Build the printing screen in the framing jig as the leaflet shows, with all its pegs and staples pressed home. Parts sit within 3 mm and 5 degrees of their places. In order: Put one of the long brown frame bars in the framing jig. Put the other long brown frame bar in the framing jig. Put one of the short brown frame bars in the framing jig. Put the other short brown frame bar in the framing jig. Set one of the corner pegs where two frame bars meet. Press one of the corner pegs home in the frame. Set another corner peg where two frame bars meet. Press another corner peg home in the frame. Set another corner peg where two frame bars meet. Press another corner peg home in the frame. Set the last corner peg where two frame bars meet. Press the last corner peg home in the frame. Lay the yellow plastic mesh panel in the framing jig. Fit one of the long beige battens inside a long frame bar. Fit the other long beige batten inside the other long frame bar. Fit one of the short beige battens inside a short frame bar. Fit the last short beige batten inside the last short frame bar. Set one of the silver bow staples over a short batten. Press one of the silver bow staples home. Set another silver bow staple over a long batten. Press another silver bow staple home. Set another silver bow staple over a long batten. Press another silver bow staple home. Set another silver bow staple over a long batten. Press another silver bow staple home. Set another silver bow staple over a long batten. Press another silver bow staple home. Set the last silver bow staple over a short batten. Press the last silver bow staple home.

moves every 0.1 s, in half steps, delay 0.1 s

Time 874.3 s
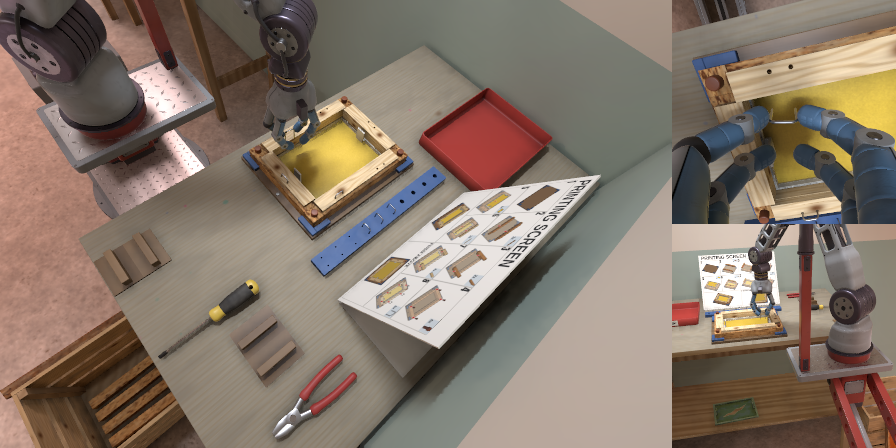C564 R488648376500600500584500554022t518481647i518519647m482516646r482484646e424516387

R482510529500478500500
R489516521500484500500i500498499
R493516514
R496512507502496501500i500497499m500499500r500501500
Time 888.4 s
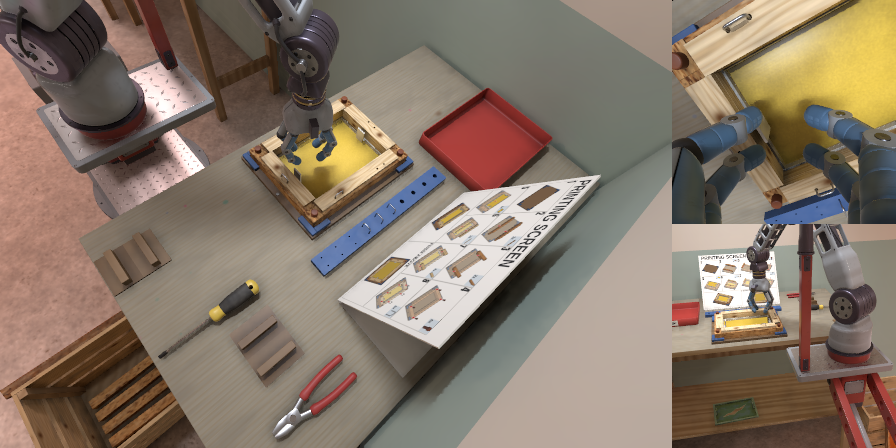C564 R499649362500600500598500519033t518475647i518524647m482524647r482476646e434522380

R533500459500534500500
R536502458500534500500
R536502458498534499500
R535502460498534499500
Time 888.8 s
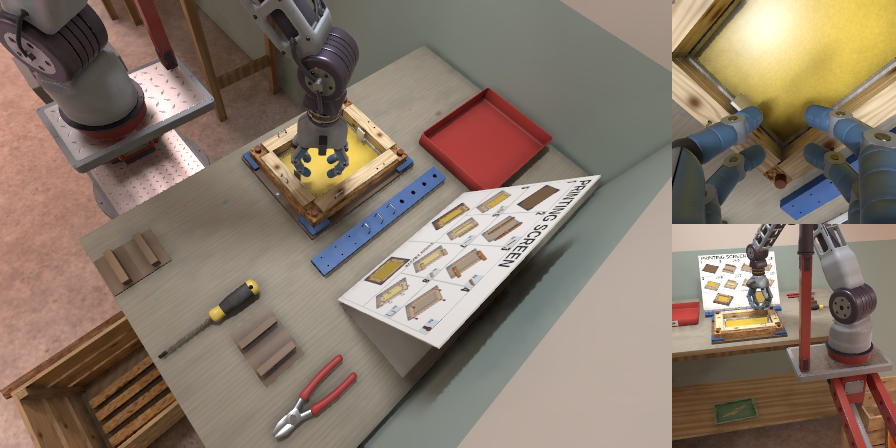C564 R506649354500600501600500495033t518475647i518524647m482524647r482476646e439526376

R533498459500536500500
R531500458500536500500
R532500456500534500500
R532502456500534500500
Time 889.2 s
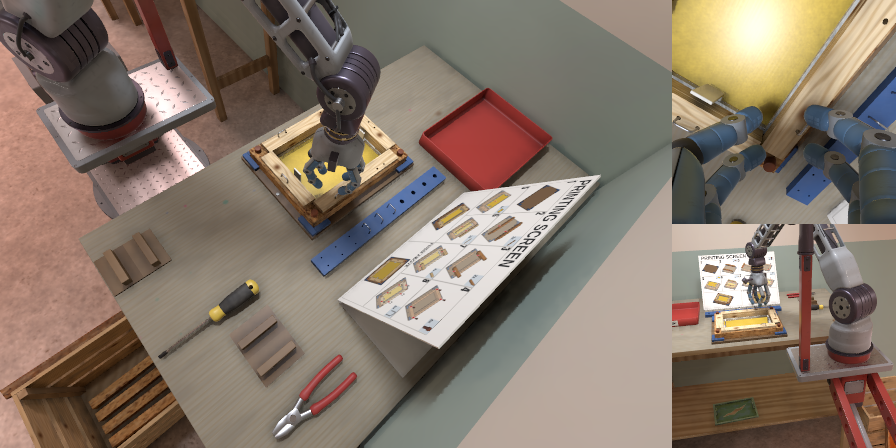C564 R513649345500600501595501469033t518475647i518524647m482524647r482476646e444530371

R533502454498534499500
R532502456498534499500
R532502456500534500500
R533500459500534500500
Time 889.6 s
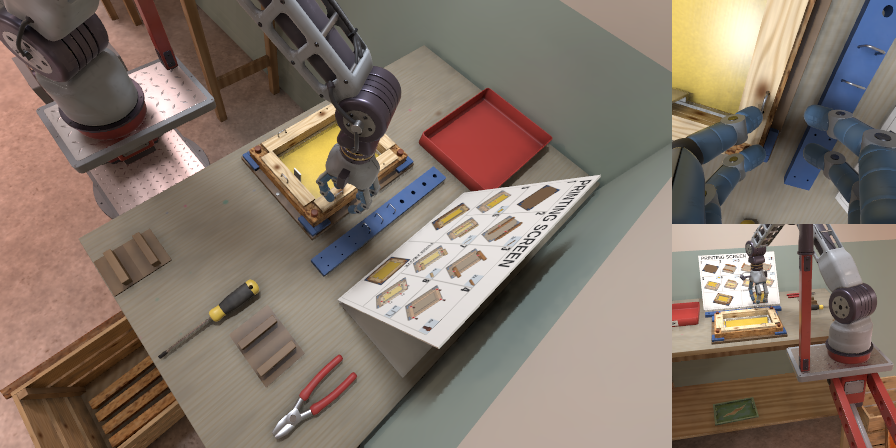C564 R520649335500600500584501446033t518475647i518524647m482524647r482476646e448536366

R535502460498534499500
R531518462498532499500
R525536466500528500500
R515548476500518500500
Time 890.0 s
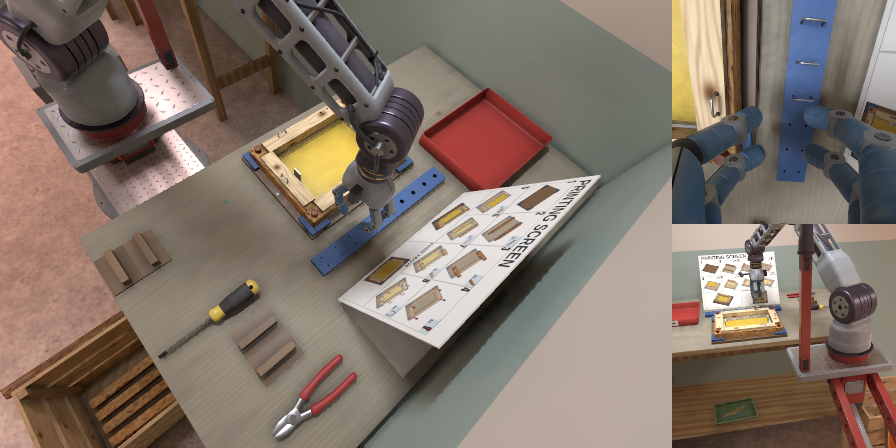C564 R527652327500600500569500428033t518475647i518524647m482524647r482476646e454543361

R507550490500508500500
R502544496
R501538498
R498528499499500497500
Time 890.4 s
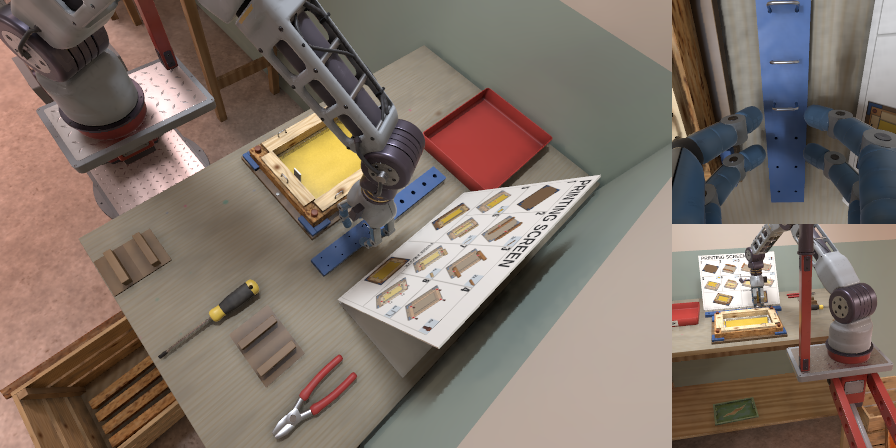C564 R528662325499600501565501424033t518475647i518524647m482524647r482476646e457548359

R500518500
hold
hold
hold
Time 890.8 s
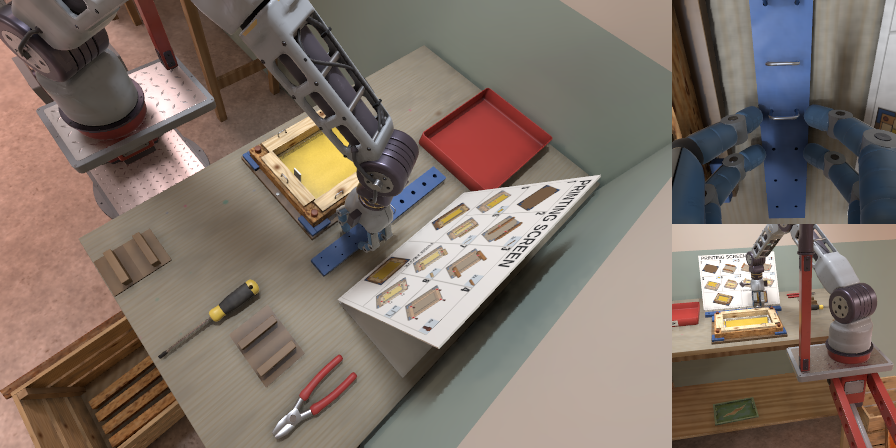C564 R528665325500600500565500424033t518475647i518524647m482524647r482476646e458549358

hold
hold
R502500501
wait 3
Rt500504500i500497500m500496500r500503500
Rt500505500i500495500m500494500r500504500
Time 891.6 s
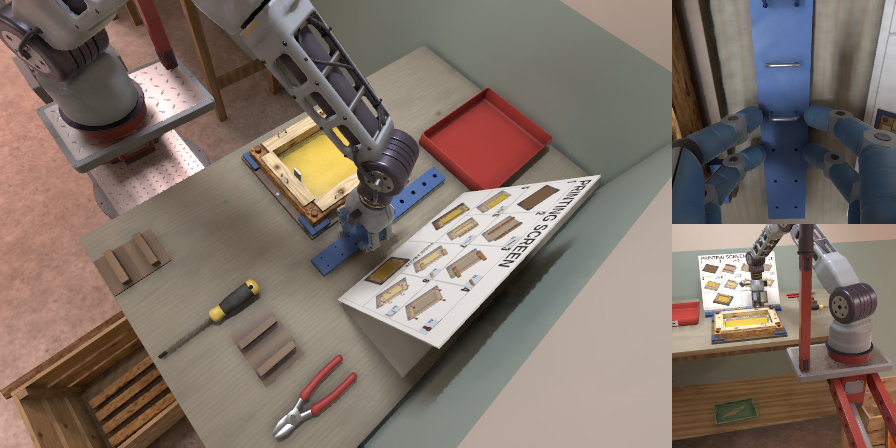C564 R529665325500600500565500424033t518476647i518524647m482524647r482476646e458549358

Rt500505500i500495500r500505500
Rt500501500i500499500m500499500r500501500
Rt500504499i500495499m500494498r500505499
Rt500507498i500491497m500491497r500508497
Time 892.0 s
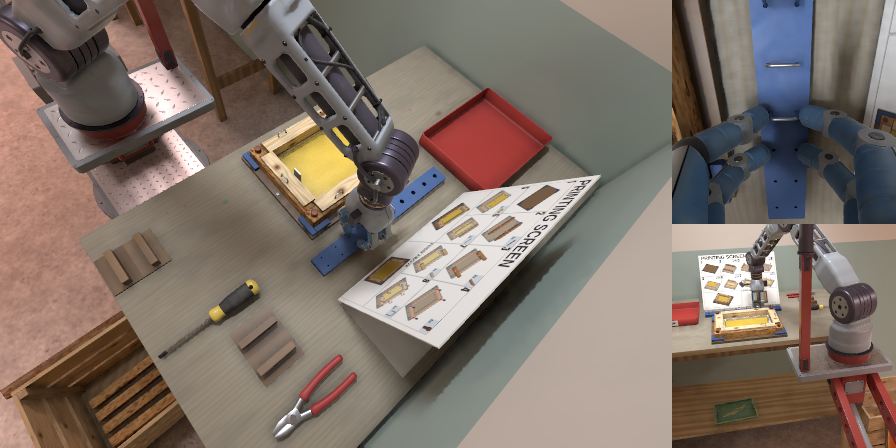C564 R529665325500600500565500424024t518480647i518520647m482519647r482480646e458549358

Rt500506498r500508498
Rt500506498m500495498
Ri500492498
Rm500499500
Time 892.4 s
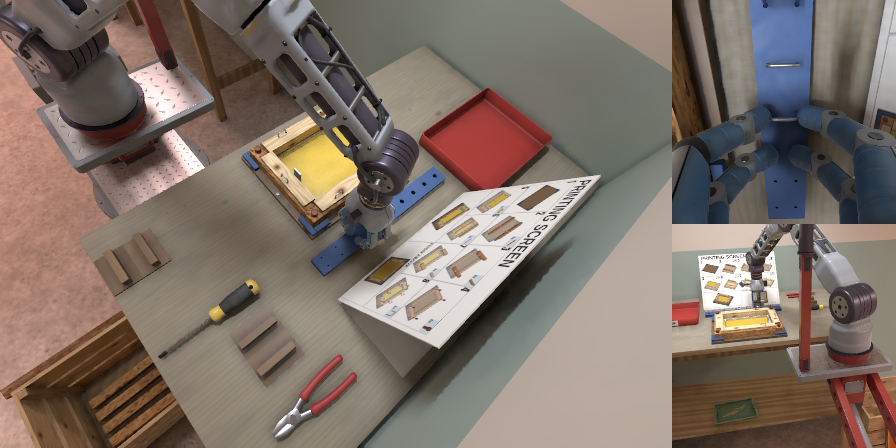C564 R529665325500600500565500424020t518482646i518519646m482511644r482488644e458549358

Rt500505499i500493498m500500501r500499500
Rt500504499i500494498m500501501
Rt500503499i500495499m500503501r500497501
Rt500502499i500497499m500503501r500497501
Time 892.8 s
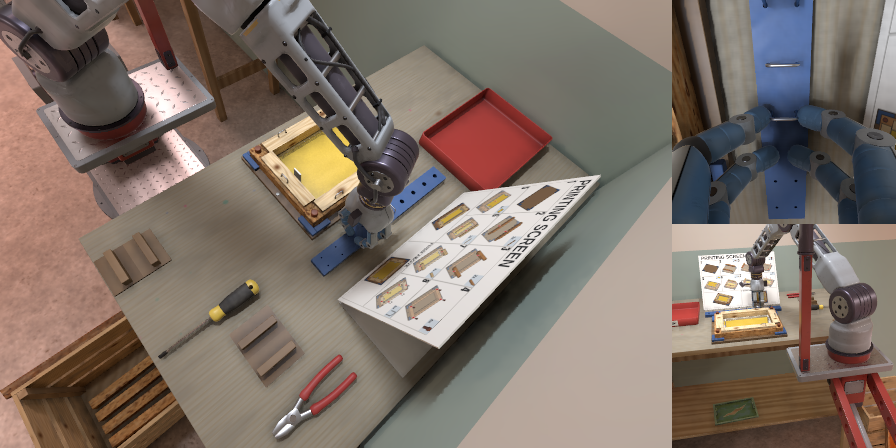C564 R529665325500600500565500424021t518482647i518519646m482511644r482487644e458549358

Rm500504501r500496501
Ri500498499m500503501r500497501
Ri500496499m500501500r500499500
Rt500505499i500492498m500496499r500504499
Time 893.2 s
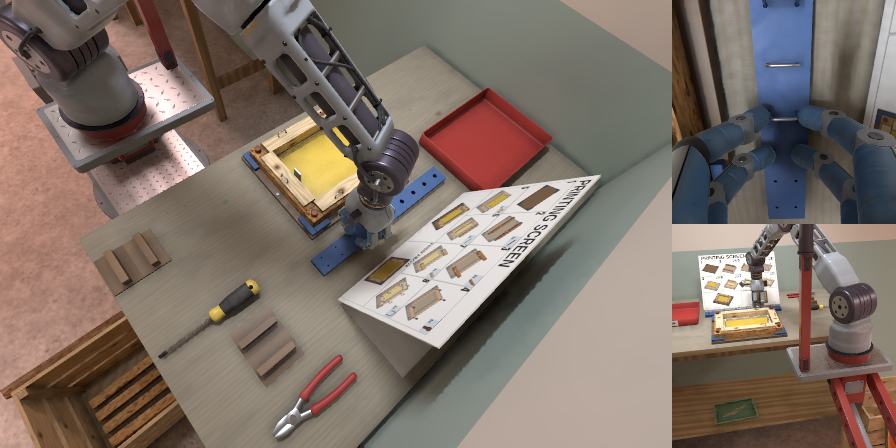C564 R529665325500600500565500424022t518482646i518520646m482515645r482483645e458549358

Rt500507498i500490497m500494498r500506498
Rm500494498r500506498
Rt500506498i500492498m500498500r500502500
Rt500504499i500494499m500502501r500498501
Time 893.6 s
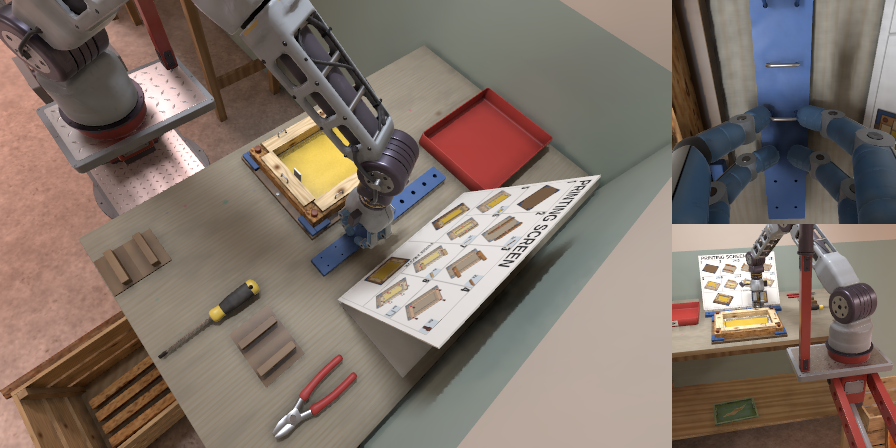C564 R529665325500600500565500424020t518482647i518519646m482509644r482489644e458549358

R500498500t500503499i500496499m500504502r500496502
R500494500t500502499i500496499m500504501r500496501
R500490500i500497499m500504501r500496501
R500488500
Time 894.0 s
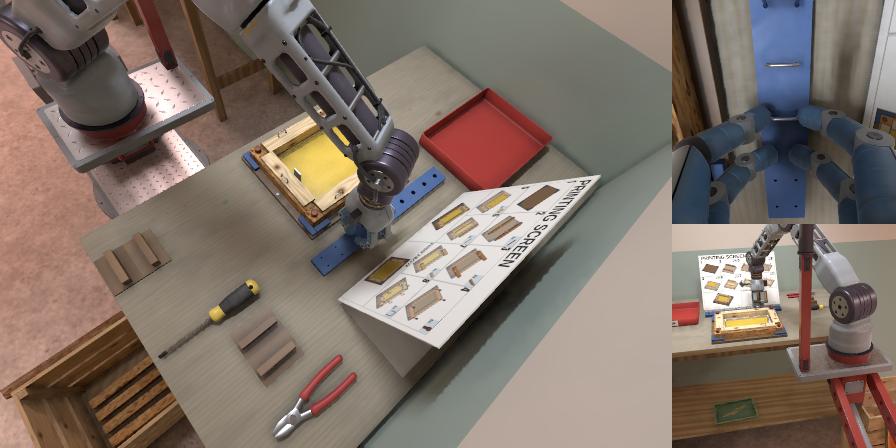C564 R529664325500600500565500424021t518482647i518519647m482513645r482485645e457548359

R500488500t500502500
R500488500i500497499
R500490500t500503499i500496499
Rt500503499i500497499
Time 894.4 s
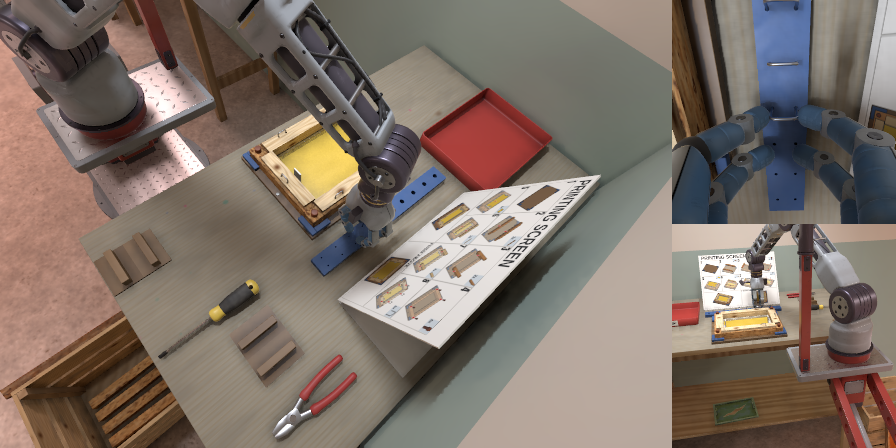C564 R529662325500600500565500424022t518481647i518519647m482515646r482483646e457547359

hold
Rt500502499
Ri500498499m500501500r500499500
R500492500
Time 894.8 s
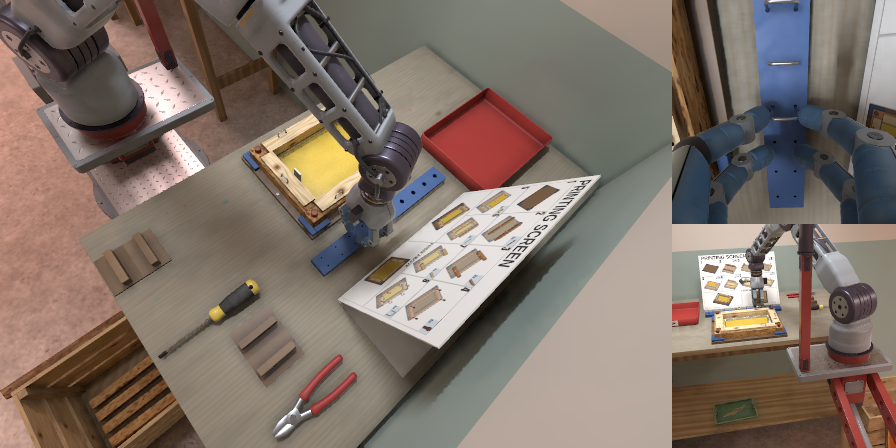C564 R529661325500600500565500424022t518482647i518519647m482515646r482483646e457547359

R500476500i500496499
R500460504500498500500t500504499i500492498m500496499r500504499
R496450512500494500500t500506498i500490497m500493498r500507498
R494450524500488500500
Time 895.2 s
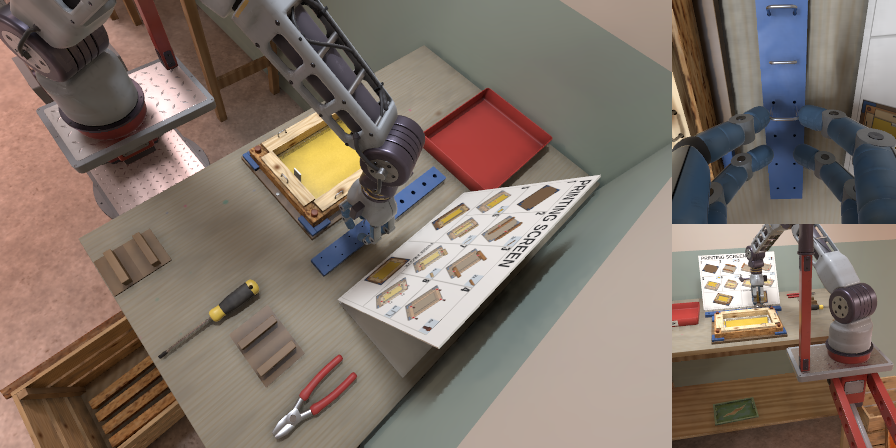C564 R528656325500600500565500424021t518482646i518519646m482513645r482484645e454544361

R489458537499478502500i500493498m500498499r500502499
R488474548501472503500t500504499i500495499m500502501r500498501
R489486555502468501500t500503499i500496499m500504501r500496501
R488498557500466500500i500496499m500504501r500496501
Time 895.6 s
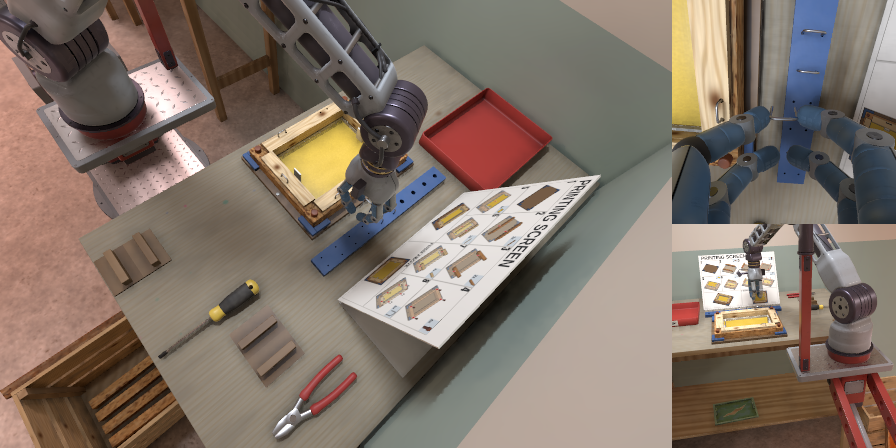C564 R526648333500600500577500436021t518482646i518519647m482511645r482487645e451538366

R487500559500466500500t500502500i500497499m500503501r500497501
R486502556502466501500m500502501r500498501
R486500556502466501500m500502501r500498501
R485500558500466500500i500498499
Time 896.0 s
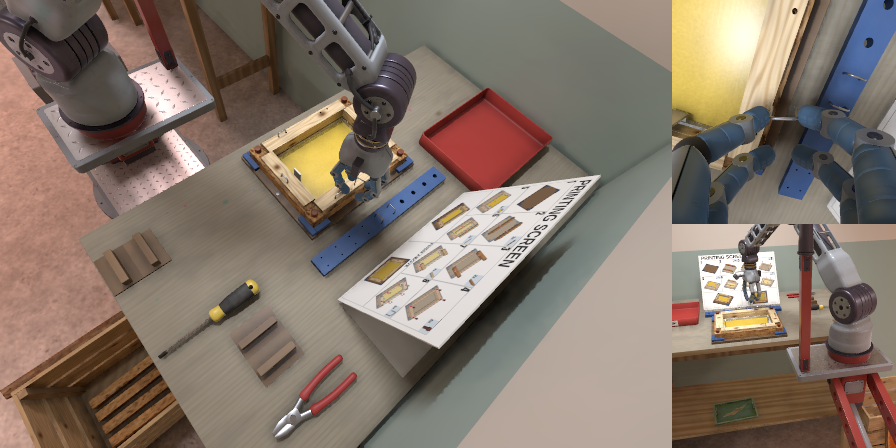C564 R524648346500600500590500457021t518482647i518519647m482514646r482484646e448534372

R487500559500466500500t500502499
R488502557500466500500
R486502556502466501500m500501500r500499500
R485500558502468501500
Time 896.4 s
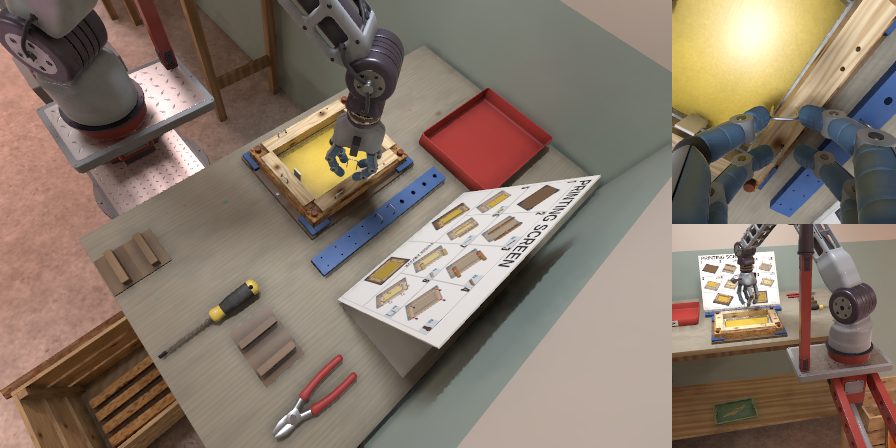C564 R521648358500600500598500481022t518482647i518520647m482515646r482483646e446530378

R485498558500468500500i500498500
R485498558500466500500i500497500
R486496556501466498500t500502499i500496499m500499500r500501500
R486498556503466499500
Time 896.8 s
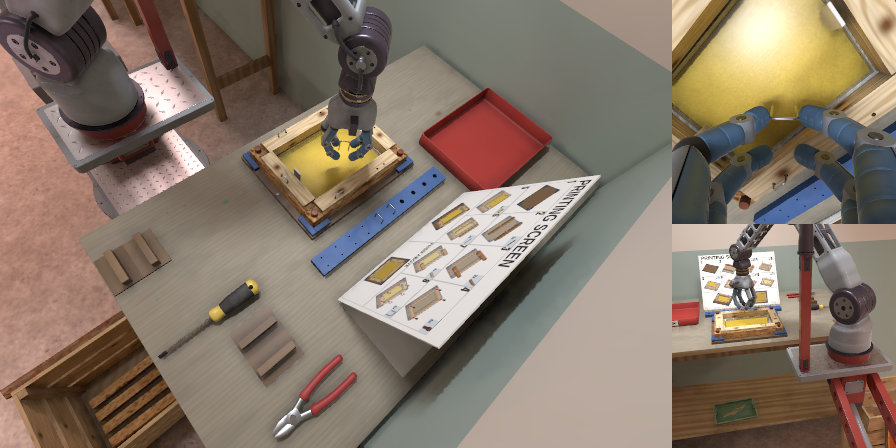C564 R518648370500600500600500506022t518482647i518520647m482516646r482482646e444527384

R485498558502466501500
R486500556500466500500r500501500
R486500556500466500500t500503500i500496499m500499500
R486502556500466500500
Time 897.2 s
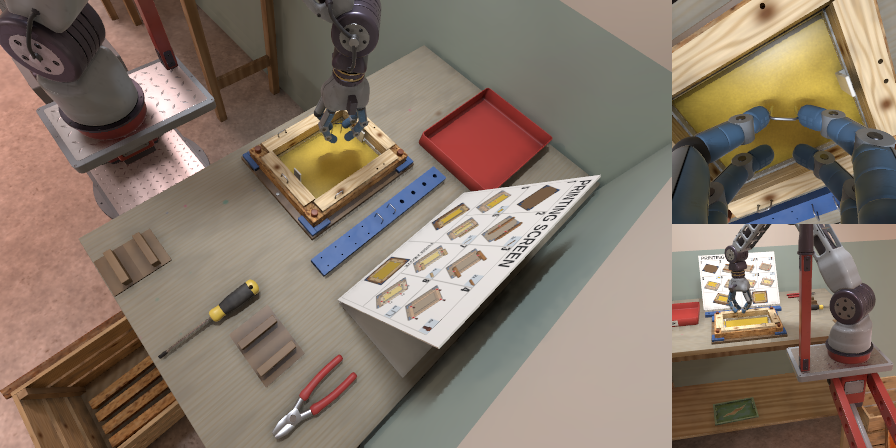C564 R515648382500600500595500530021t518482646i518519647m482515646r482483646e441525390

R487500559500466500500t500503499
R487500559500468500500i500497499
R489500555502470501500t500502499m500501500r500499500
R488504548502474501500
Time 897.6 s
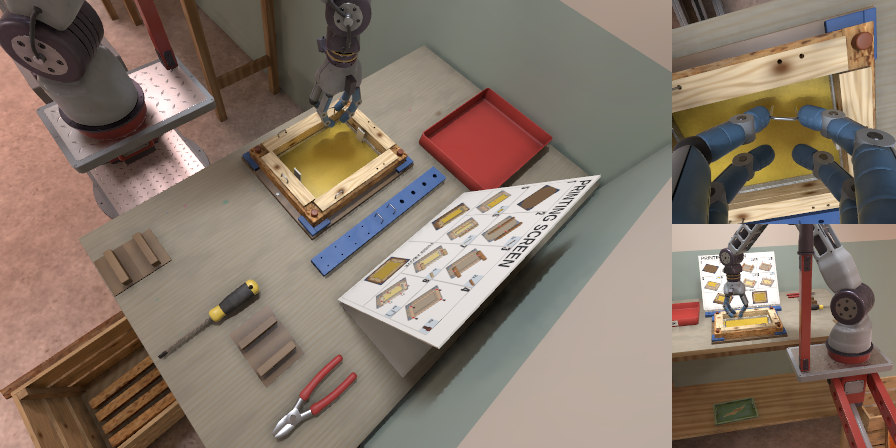C564 R512648394500600500585500552021t518482647i518519647m482514646r482484646e440524395

R491512538500480500500i500498499
R495516527500486500500m500501500
R496516516500490500500t500501500
R497510510r500499500
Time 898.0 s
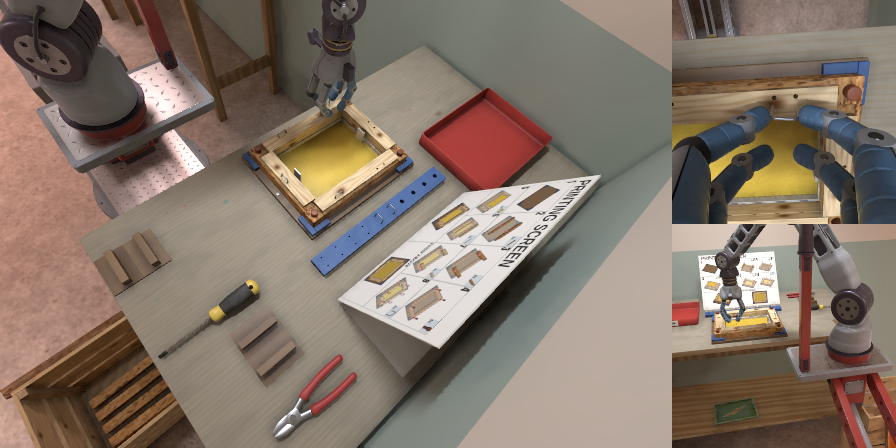C564 R511650401500600500577500563022t518482647i518520646m482515646r482483646e440524398

hold
R500502500t500502499
Ri500498500
hold
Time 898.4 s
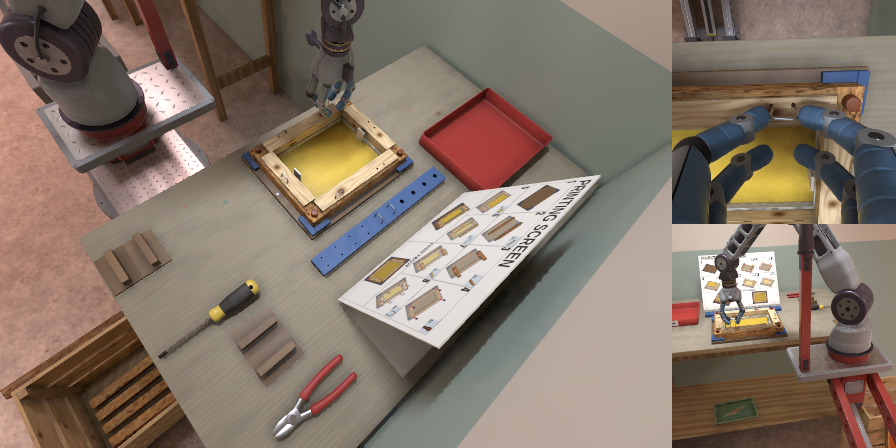C564 R510651402500600500577500564022t518482647i518520646m482516646r482482646e441525398

Rt500503499i500495499m500498499r500503499
Rt500504499i500493498m500496499r500504499
R500500500500498500500
R501502498502496501500i500495499m500498500
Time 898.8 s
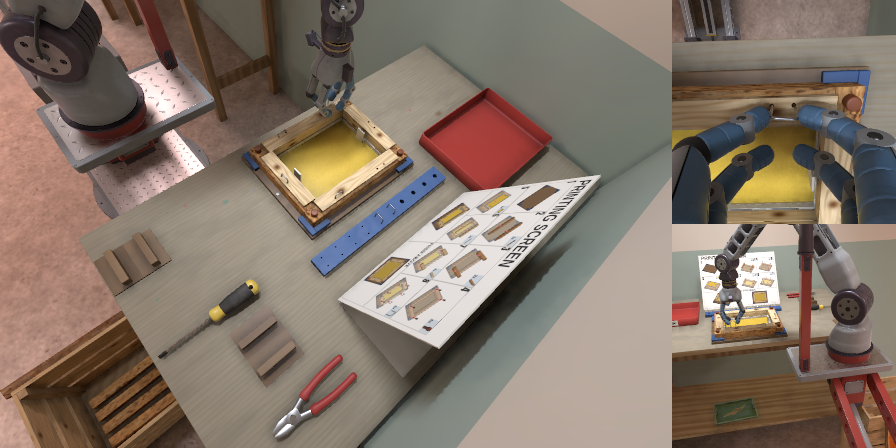C564 R510651402500600500577500564020t518482646i518519647m482513645r482485645e441525398

R501504498504494502500t500503499i500496499m500501500r500499500
R500504496504494502500t500502499i500497499
R501504498502494501500m500502500
R501504498502496501500t500501500m500502501r500498501
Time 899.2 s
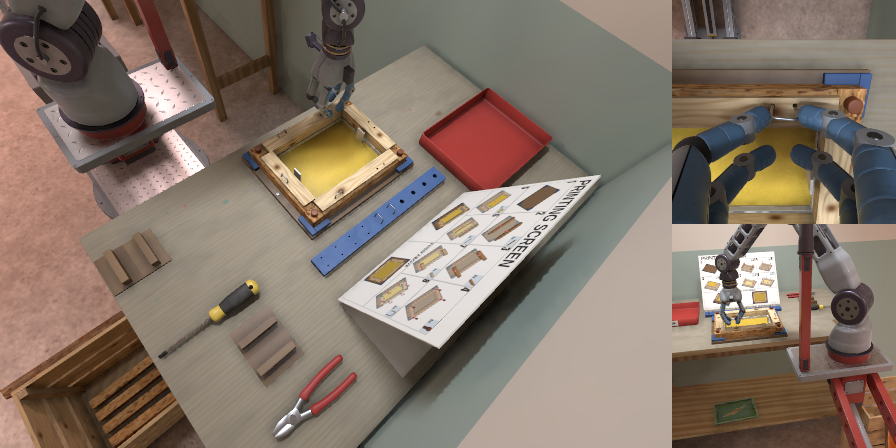C564 R510652402499600502574499567021t518482646i518519647m482513645r482484645e441525398

R500502500502496501500i500498500
R501502498502496501500t500502499i500497499r500499500
R500502500502496501500
Rt500502499i500497499
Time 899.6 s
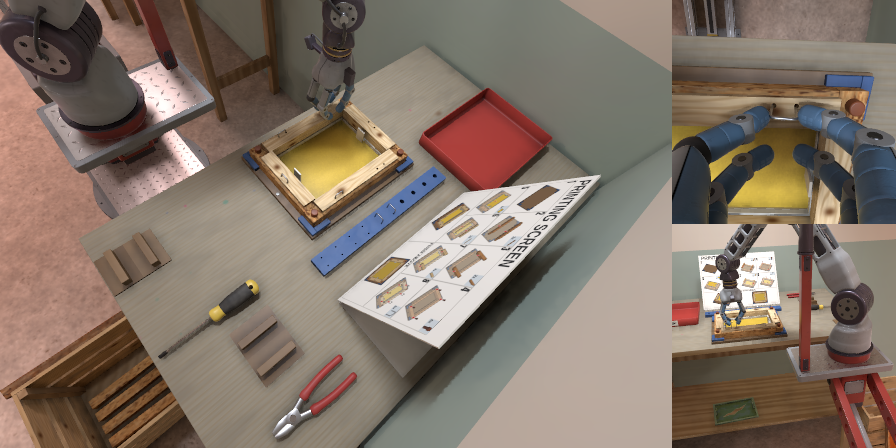C564 R510652401498600503572499570021t518482646i518519647m482515646r482483646e442526397

hold
Rt500504500i500495499m500497499r500503500
Rt500505499i500494498m500496498r500504499
Rm500497499
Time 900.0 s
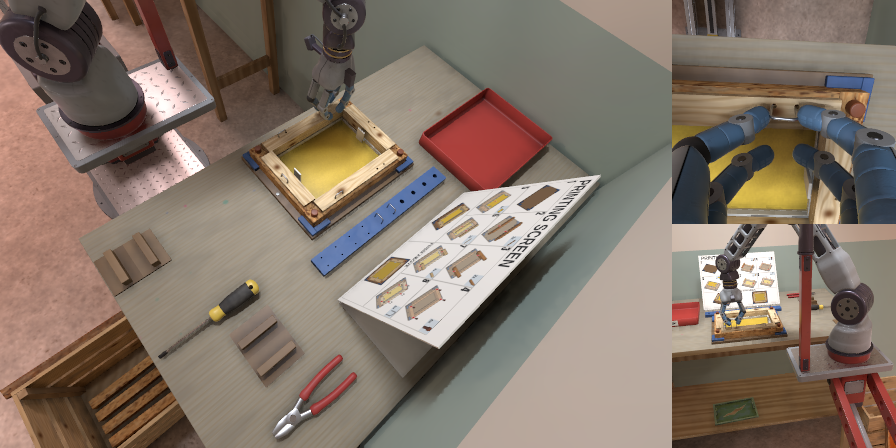C564 R510652402498600504571499570020t518482647i518519647m482514646r482484646e442526397

Rt500503499i500495499r500501500
R502500501500494500500t500502499i500496499m500502501r500498501
R504500502500482500500i500497499r500497501
R504502505500480500500m500503501
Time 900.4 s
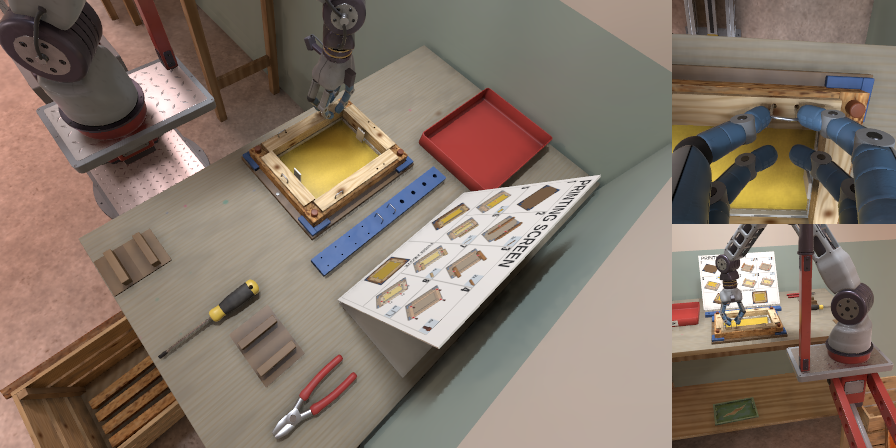C564 R511652402498600504569499572020t518482647i518519647m482513645r482485646e442526397

hold
R500504500i500498499r500499500
Rt500501499
R500504500r500499500
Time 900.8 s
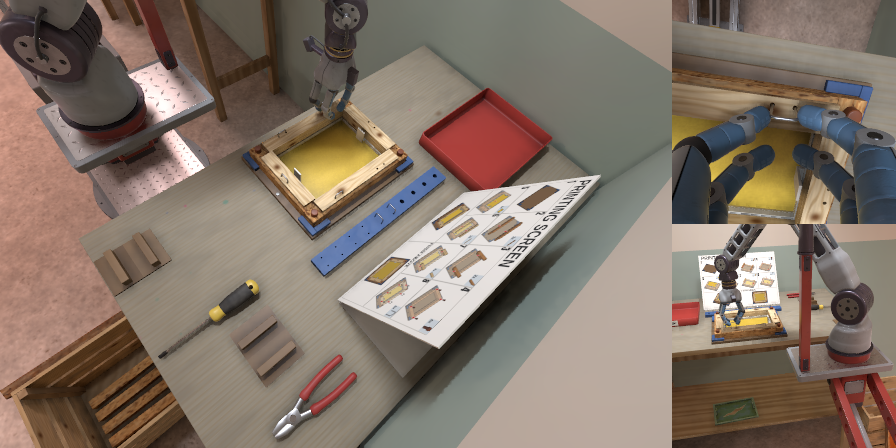C564 R511653402497600503564499577021t518482647i518519647m482515646r482484646e443526397

R502504501t500501500i500498500m500501500
Rt500504499i500495499m500498499r500502499
Rt500506499i500491498m500495498r500506499
Rt500505499i500493498r500504499
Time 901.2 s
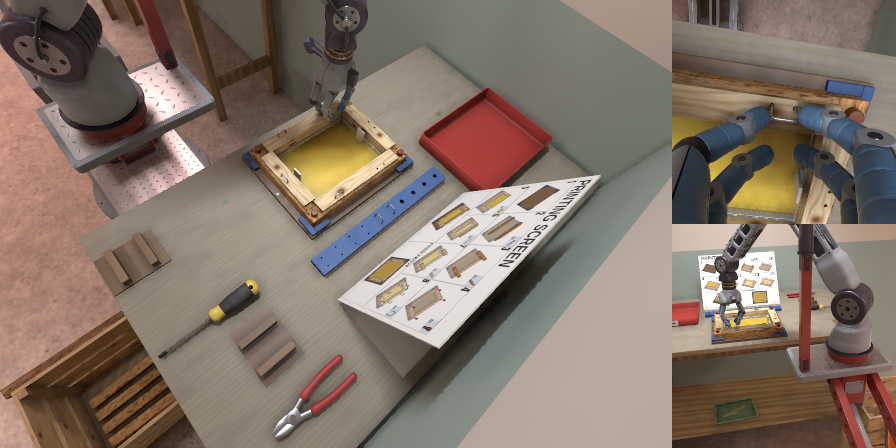C564 R511654402497600503564499577020t518482646i518519647m482514646r482484645e443527397

Rt500504499i500495498m500499500r500501500
Rt500503499i500496499m500502501r500498501
Rt500502499i500497499m500503501r500497501
R500502500m500503501r500497501
R500504500
Rt500502500i500498500
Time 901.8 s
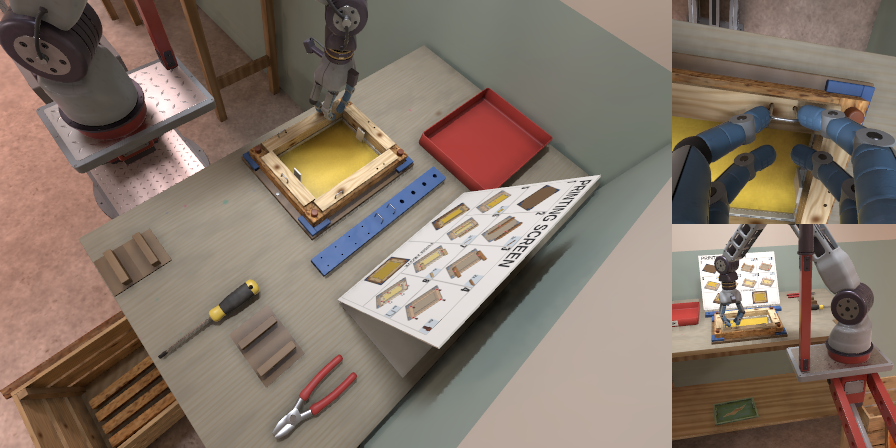C564 R511654402497600503564499577020t518482647i518519647m482514646r482484646e444527397

R498502499r500499500
Rm500501500r500499500
R500502500t500501499
Rr500499500
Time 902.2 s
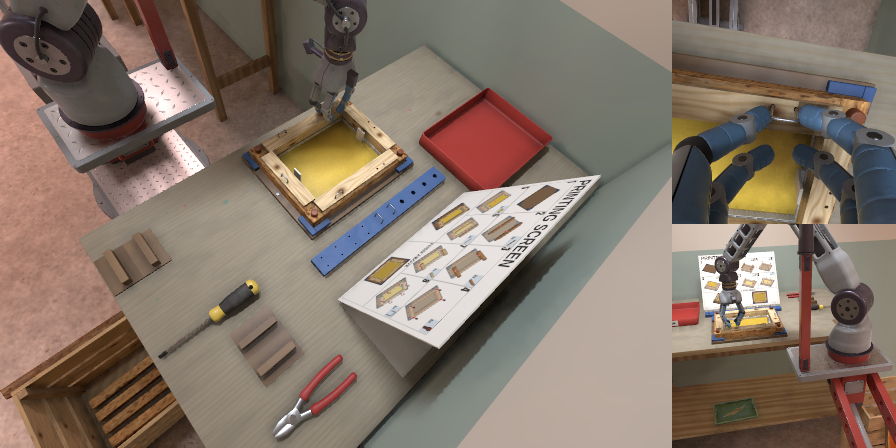C564 R511654402497600504564499577021t518482647i518519647m482515646r482483646e444527397

hold
Rt500501500i500499499
Ri500501500r500501500
Rt500500501r500499500
Rt500499500i500501500m500501500
Rt500498500i500501500m500502500r500498500
Ri500502500m500502500r500498500
Rt500495500i500505500m500506500r500495500
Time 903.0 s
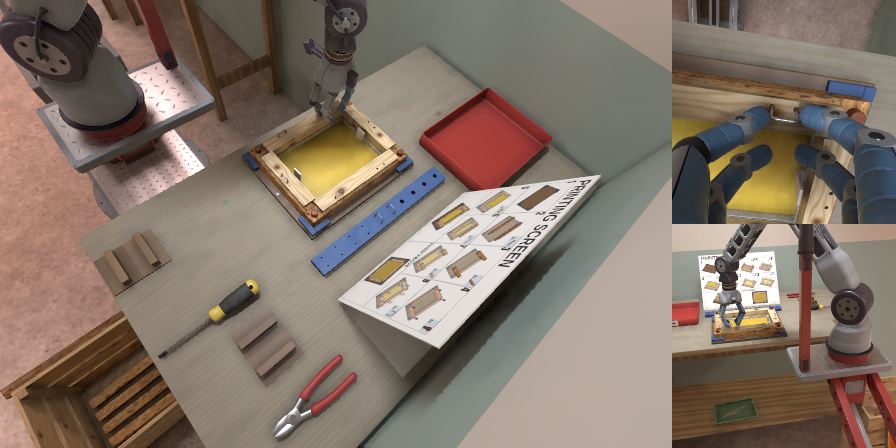C564 R511654402497600503564499577025t518480647i518521647m482517646r482481646e444527397

Rt500495500i500504500m500507501
Rr500496501
hold
Rm500502500
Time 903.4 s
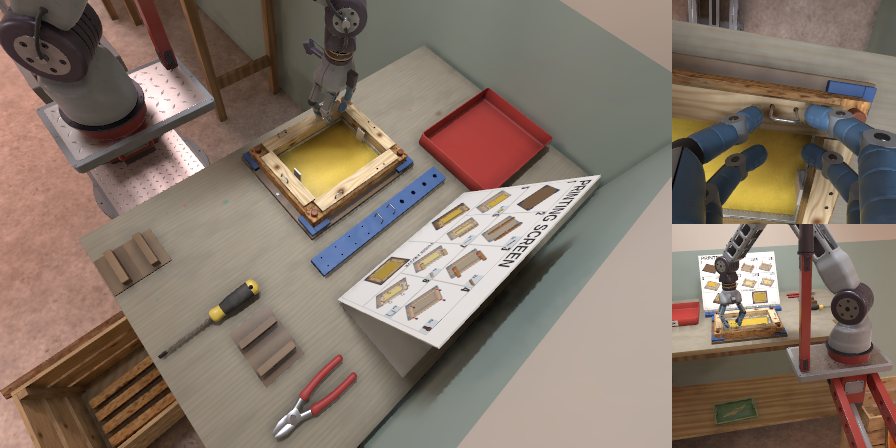C564 R511654402497600503564499577033t518475647i518525647m482524647r482476647e444527397

Rr500499500
hold
Ri500499500
hold
R500496500
R500492500
R500488500
R498486499498504499500
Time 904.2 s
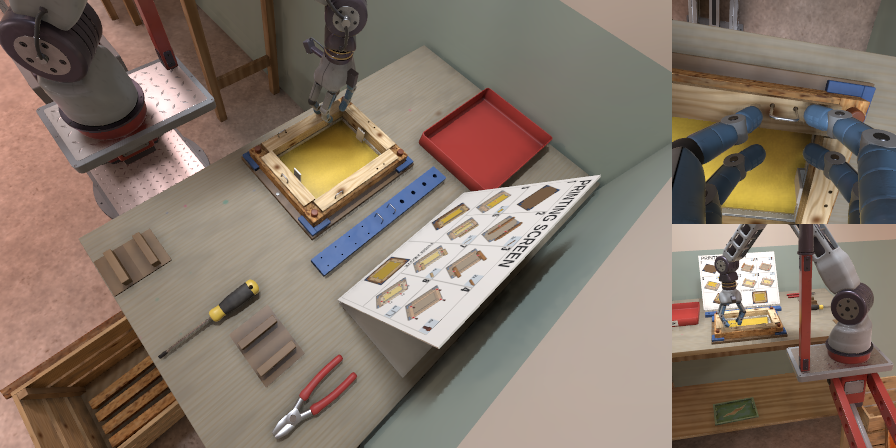C564 R511653402498600503564499577033t518475647i518524647m482524647r482475647e443526397

R498488499498508499500
R498490499498512499500
R498492499498514499500
R498490499496514498500
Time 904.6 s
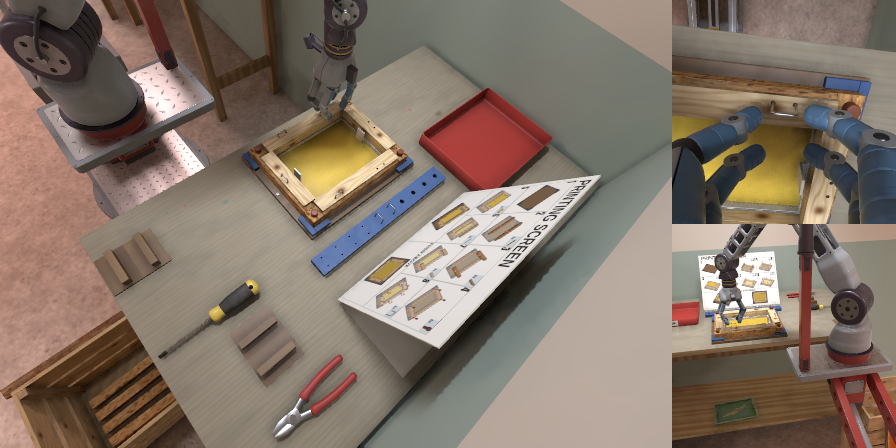C564 R511651402499600502569499573033t518475647i518524647m482524647r482475647e441525398

R500490500496514498500
R500492500498514499500
R498496499498510499500
hold
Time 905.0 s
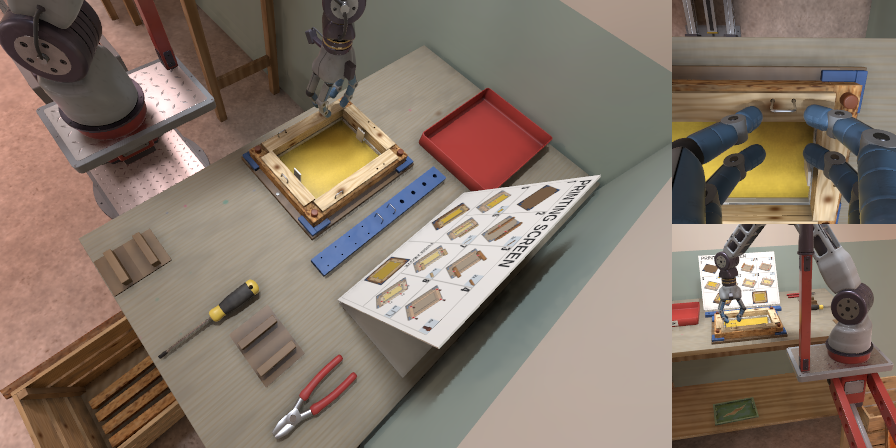C564 R511649402500600501576500565033t518475647i518524647m482524647r482475647e439524398

R500498500
hold
hold
Rt500504500i500496500m500496500r500504500
Rt500506500i500494500m500495500r500506500
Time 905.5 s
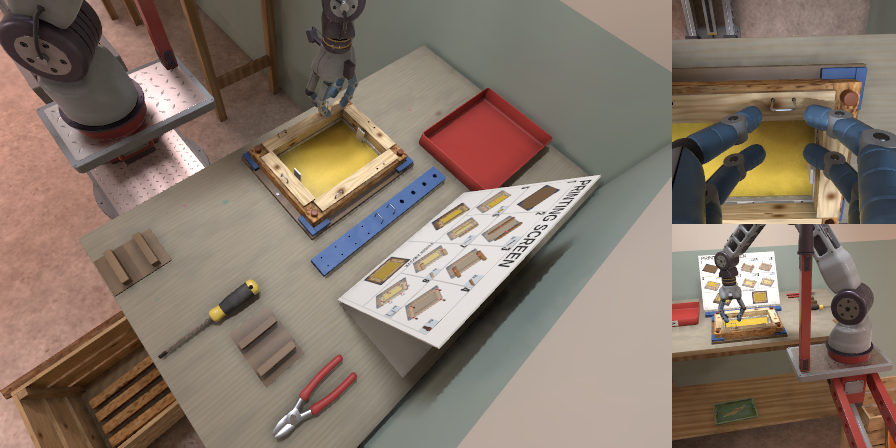C564 R511649402500600500576500565032t518476647i518524647m482524647r482475647e439524398

Rt500506500i500494500m500495500r500506500
Rt500506500i500494500m500495500r500506500
Rt500506500i500494500m500495500r500506500
Rt500506500i500494500m500495500r500506500
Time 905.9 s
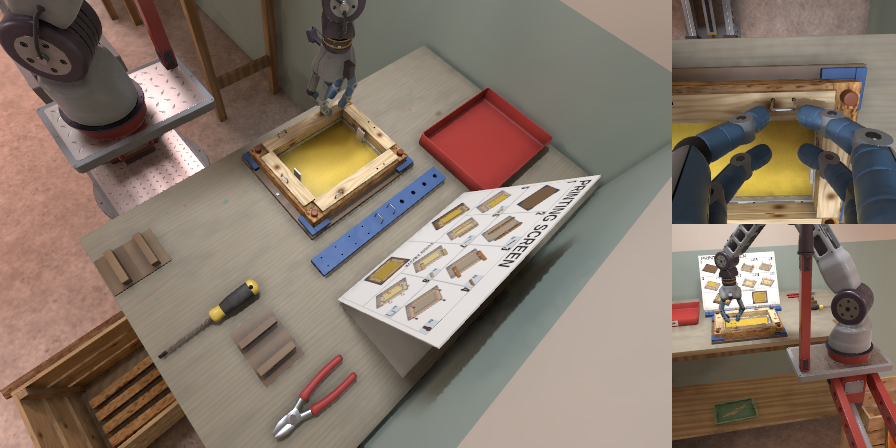C564 R511649402500600500576500565017t518484647i518517647m482518647r482483647e439524398

Rt500506500i500494500m500495500r500506500
Rt500506500i500494500m500495500r500506500
Rt500506500i500494500m500495500r500506500
Rt500506500i500494500m500495500r500506500
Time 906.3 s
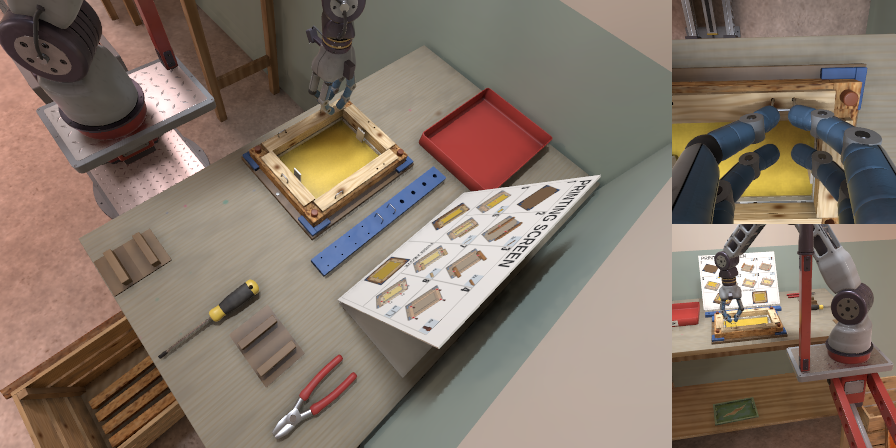C564 R511649402500600500576500565002t518491647i518510647m482512647r482490647e439524398

Rm500495500r500505500
Ri500496499m500495500r500504499
Rt500505497i500492496m500495497r500506497
Rt500510495i500484493m500487494r500514494
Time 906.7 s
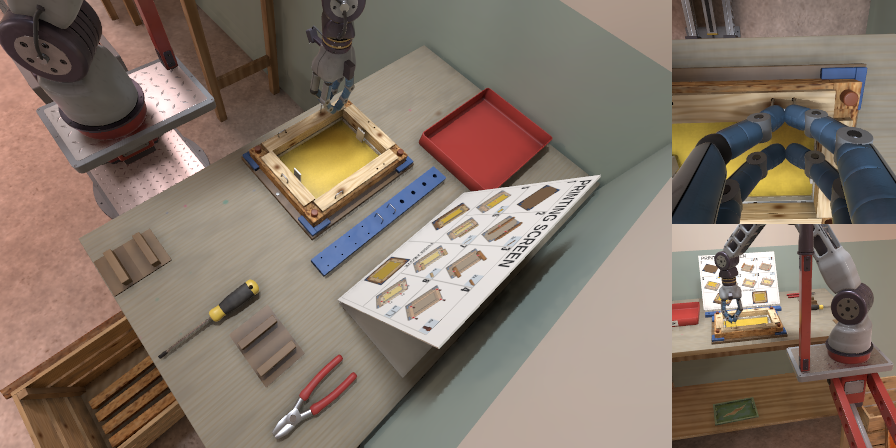C564 R511649402500600500576500565000t518495647i518506647m482507646r482496647e439524398

Rt500521488i500469481m500473483r500529482
Rt500534475i500453460m500456464r500544462
Rt500531479i500457466m500459469r500540467
Rt500531478i500456464m500459468r500541466
Rt500531477i500455462m500458466r500542464
hold
Rt500532476i500454461m500457465r500543463
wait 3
R500502500
R500504500
R500506500
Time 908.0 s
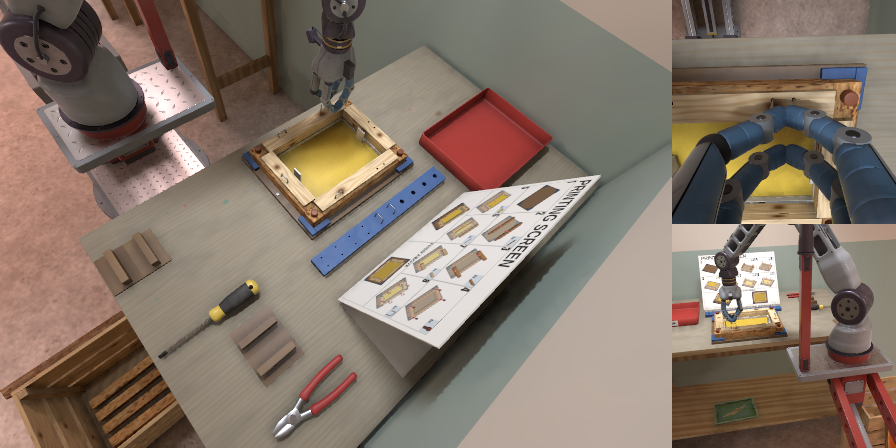C564 R511649402500600500576500565000t518497646i518506647m482506646r482497646e440524398

hold
R500504500
R500504500
R499506502
R499506502
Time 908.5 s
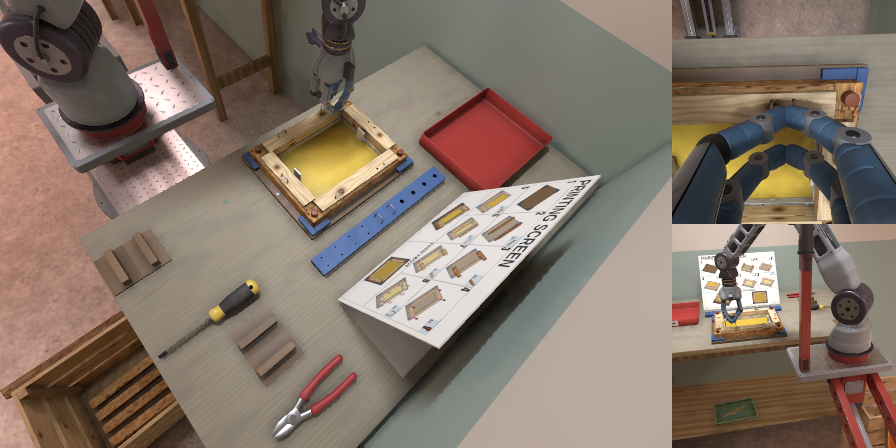C564 R511650402500600500576500565000t518497646i518506647m482506646r482497646e440524398

R500508500
hold
R500508500
R500508500
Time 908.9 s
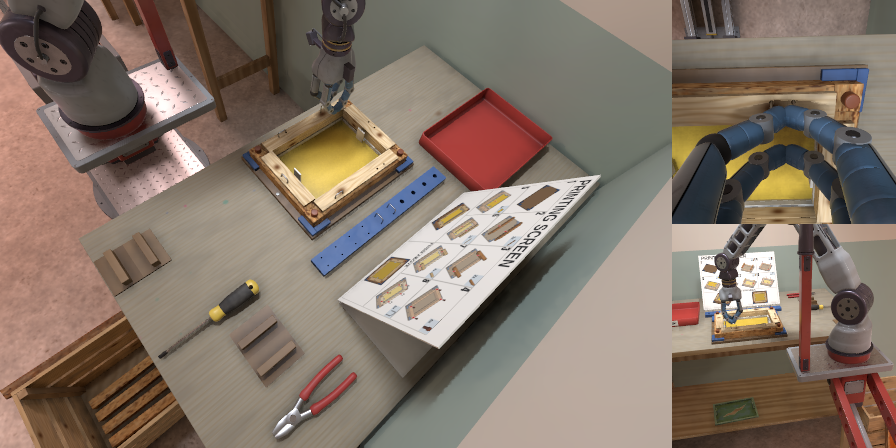C564 R511650402500600500576500565000t518497646i518506647m482506646r482497646e440525398

R500508500
R498506499
R497506501
R497506501
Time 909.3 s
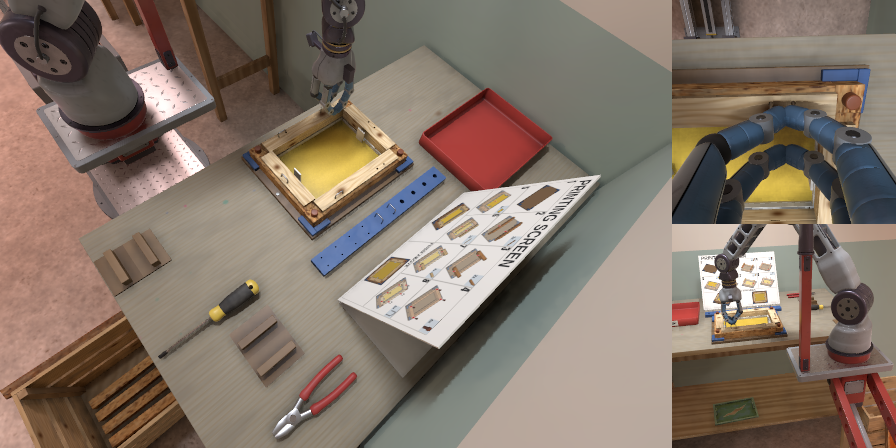C564 R511651402500600500576500565000t518497646i518506647m482506646r482497646e441525398

R500506500
hold
hold
hold
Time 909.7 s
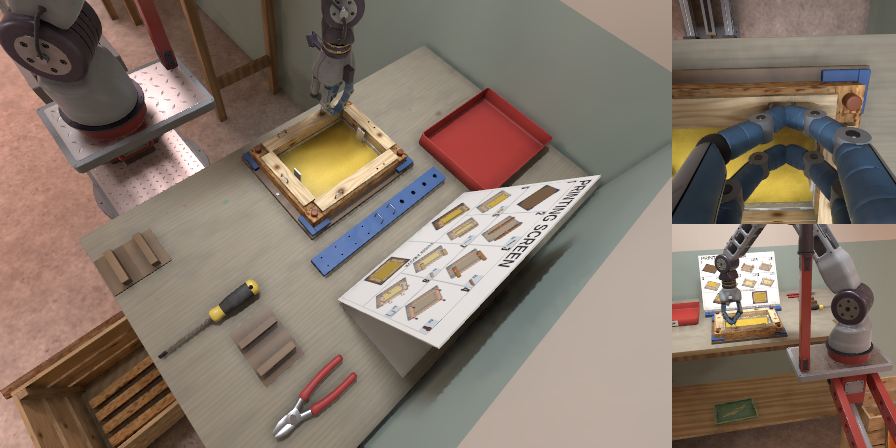C564 R511651402500600500576500565000t518497646i518506647m482506646r482497646e441525398

R498508499
R498510499
R498512499
R498514499
R498516499
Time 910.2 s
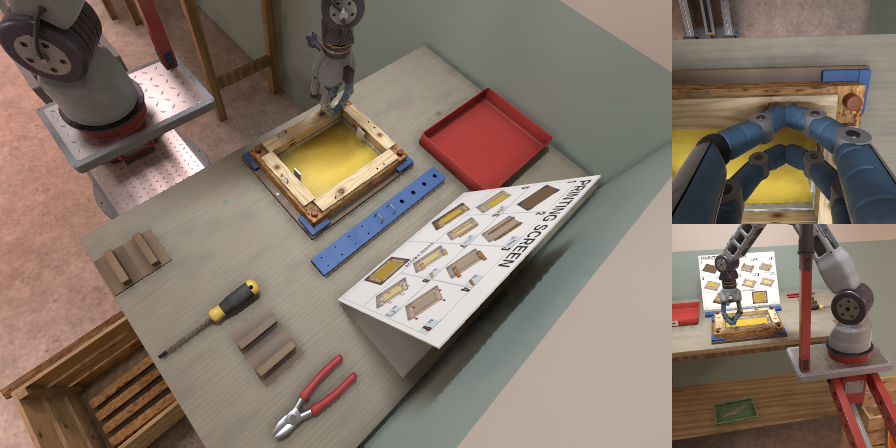C564 R511652402500600501576499565000t518497646i518506647m482506646r482497646e441525398

R496518498
R496518498
R496520498t500531477
R496518498
